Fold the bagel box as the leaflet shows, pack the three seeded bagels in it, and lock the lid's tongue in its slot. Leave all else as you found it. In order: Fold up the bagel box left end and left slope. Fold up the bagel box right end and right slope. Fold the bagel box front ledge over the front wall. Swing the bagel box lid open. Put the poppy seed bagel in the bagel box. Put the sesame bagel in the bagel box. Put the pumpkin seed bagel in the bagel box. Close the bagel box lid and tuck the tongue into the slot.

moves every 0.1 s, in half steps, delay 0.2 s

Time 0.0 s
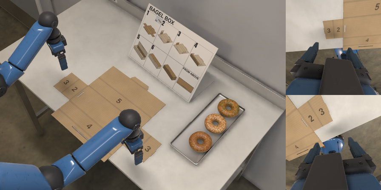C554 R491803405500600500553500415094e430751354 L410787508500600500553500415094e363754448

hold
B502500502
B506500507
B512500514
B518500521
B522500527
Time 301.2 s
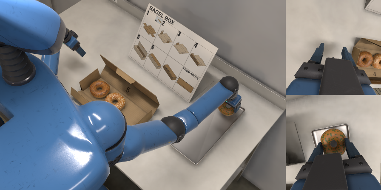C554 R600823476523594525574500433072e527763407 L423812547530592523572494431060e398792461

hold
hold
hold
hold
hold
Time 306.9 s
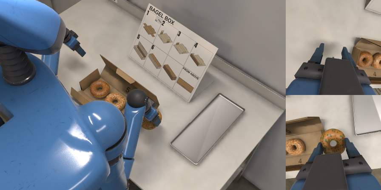C554 R509810450523594525574499433072e478796369 L423812547530592523572494431060e398792461

R461506531
R463508530
R463508530
R463506530
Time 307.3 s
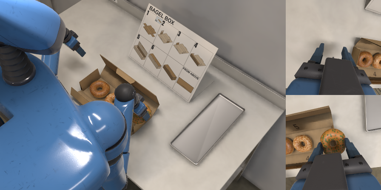C554 R498811456523594524574499433072e477796373 L423812547530592523572494431060e398792461

R466508530
R478520525
R491534518
R497540514
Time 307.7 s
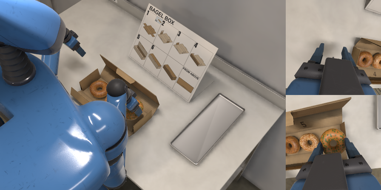C554 R490813463523594525574499433072e476795378 L423812547530592523572494431060e398792461

R498540512
R501544507
R504546502502502501500
R502534501
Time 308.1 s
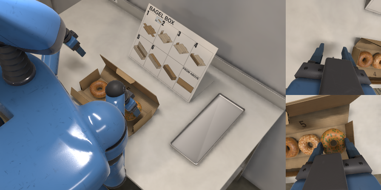C554 R489821467523594524574499433072e475795378 L423812547530592523572494431060e398792461

R499518502
R499512502
R500512500
R498514499
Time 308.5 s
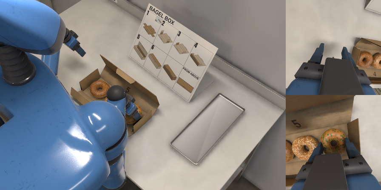C554 R489829468523594525573500432072e475795376 L423812547530592523572494431060e398792461

R498514499
hold
R501502498
hold
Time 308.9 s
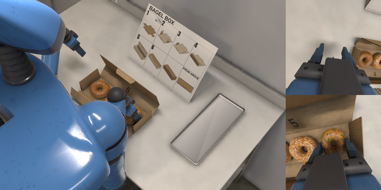C554 R489832468523594525573500432072e475795375 L423812547530592523572494431060e398792461

hold
R500502500500500500522
hold
hold
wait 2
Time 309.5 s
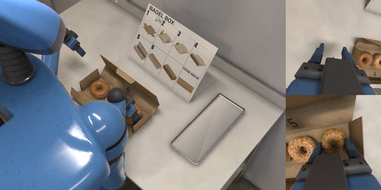C554 R489833468523594525573500432072e475795375 L423812547530592523572494431060e398792461

hold
hold
hold
R498498499
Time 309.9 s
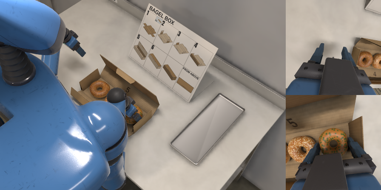C554 R489833468523594525573500432094e475795375 L423812547530592523572494431060e398792461

R498490499
R496484498
R496480498
R499480497
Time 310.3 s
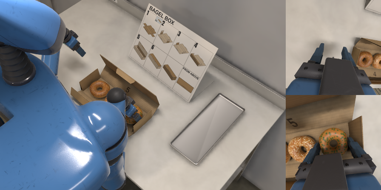C554 R489832468523594525573500432094e475795375 L423812547530592523572494431060e398792461

R499480497
R498480499
R498482499498498499500
R499482497
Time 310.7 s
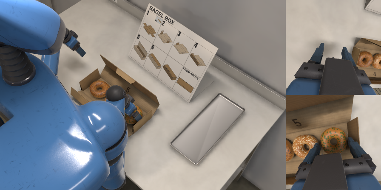C554 R489828467523594525573500432094e475795376 L423812547530592523572494431060e398792461

R498488499
hold
hold
hold
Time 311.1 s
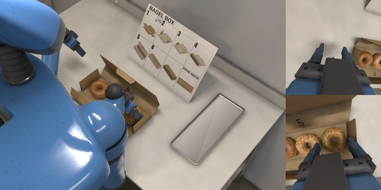C554 R488824467523594525574500433094e475795377 L423812547530592523572494431060e398792461

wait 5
R500496500 L500496500
R500486500e501486498 L500486500e500486500
R500472500e499470497 L500470500e500470500
R501458498e501460498 L500458500e500460500
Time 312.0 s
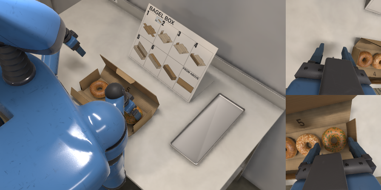C554 R488824467523594525574499433094e475795377 L423812547530592523572494431060e398792461

R499448497e499458502 L499448497e501458503
R500450500e499458502 L499450497e501458503
R500456500e500460500 L500456500e501458503
R500462500e501460498 L500462500e500460500
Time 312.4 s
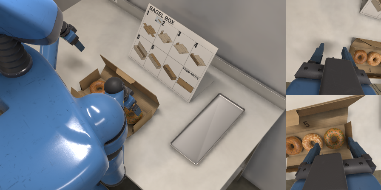C554 R488813467523594525574500433094e475787377 L423802547530592523572494431060e398784462

R500460500e500460500 L500460500e500460500
R500460500e500460500 L500460500e500460500
R500462500e501460498 L500462500e500460500
R500470500e500460496 L500470500e500462496
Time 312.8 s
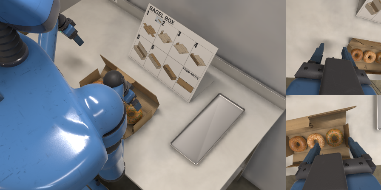C554 R488804467523594525574499433094e475778377 L423793547530592523572494431060e398774462

R501484498 L500484500
hold
R500500500
hold
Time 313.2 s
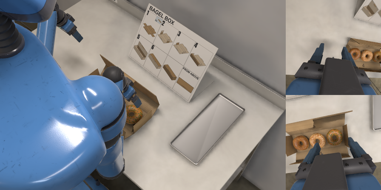C554 R488799467523594524574499433094e475770377 L423788547530592523572494431060e398767461

hold
hold
hold
hold
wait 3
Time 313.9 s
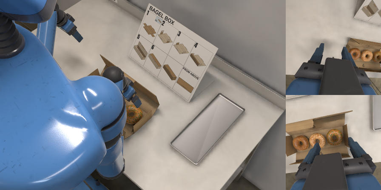C554 R488799467523594525574499433094e475771377 L423787547530592523572494431060e398767461

B495500500
B482500500
B466500500
B457500500
R489490487 B457500500
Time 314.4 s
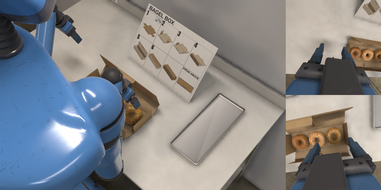C554 R486800464522594524574499433094e473771374 L421789544530593523572494431060e396767459

B466500500
B481500500
hold
hold
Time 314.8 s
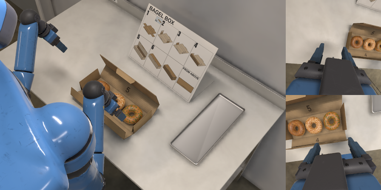C554 R472798448524594525574499433094e461771361 L406786528531592524572494431060e384767445

hold
hold
hold
hold
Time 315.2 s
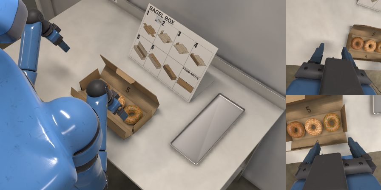C554 R475800452523594524574499433094e460771360 L410788532530593523572494431060e383767445

hold
hold
hold
B500500500
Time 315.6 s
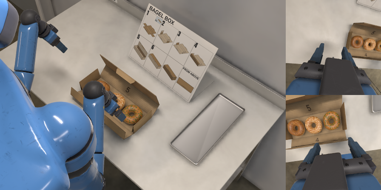C554 R473799449523594525574499433094e460771360 L407787529531592524572494431060e383767445

hold
hold
hold
hold
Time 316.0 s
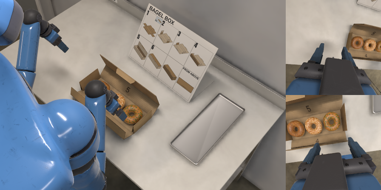C554 R474799450523594524574499433094e460771360 L408788530530592523572494431060e383767445

hold
R495508502500486496489 L535504498498500504504
R486514501499472488479 L566506494496500507508
R482514500500468487500 L574504492498500508500
